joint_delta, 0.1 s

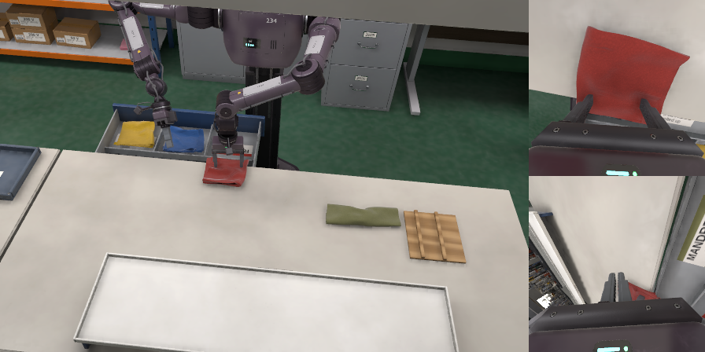R joints 89 101 -123 130 -19 -14 3, 422 -301 909, 61 29 -74, -77 -1 -64, 4. L joints 83 -6 -112 78 -68 -2 2, 402 -91 817, 0 0 -100, 12 -99 0, 85. Torso joints 751. Base. Camera 1713 123 2130, -69 -4 -72, -9 100 3

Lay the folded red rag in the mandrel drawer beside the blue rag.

R500499500501500499501503 L500502500503498501502500 B500500500
